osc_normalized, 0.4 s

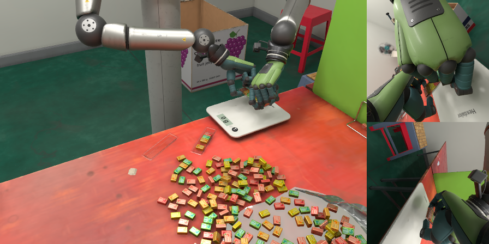R 450 179 56, 65 10 -75, -16 99 -1, 14, tips 17 26 106, 18 64 107, 6 44 66, -10 42 59, -22 40 54. L 529 208 55, 39 16 -91, -34 94 2, 12, tips 18 -27 107, 18 -65 108, 6 -44 66, -10 -42 58, -22 -41 53. Camera 1249 -231 623, -77 19 -61, 25 97 -1

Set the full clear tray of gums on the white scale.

[-0.023, -0.006, -0.154, 0.000, 0.000, 0.000, 0.75, 0.002, -0.008, 0.001, 0.000, 0.000, 0.000, 0.000, -0.006, 0.011, 0.000, -0.001, 0.008, 0.000, 0.000, 0.000, -0.025, -0.005, -0.152, 0.000, 0.000, 0.000, 0.80, -0.003, 0.008, -0.002, 0.000, 0.000, 0.000, 0.000, 0.000, 0.000, 0.000, 0.001, 0.007, 0.004, 0.006, 0.007]
